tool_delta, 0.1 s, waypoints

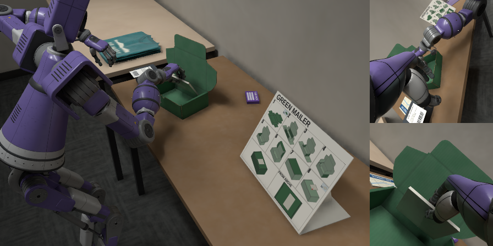R -90 914 1679, 44 80 41, 45 -59 67, 3, tips 15 36 124, 20 55 125, 4 53 125, -13 50 121. L -421 815 1688, 19 98 7, -90 15 41, 44, tips 15 -18 124, 21 -76 126, 4 -77 125, -13 -77 122. Base. Camera 1818, -4 57 82, 100 7 0

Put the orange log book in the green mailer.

R505484531500500500497t499517494i500487495m500496497r501498499 L500500500501499500500t500501500i500500500m500500500r500500500 B500500500
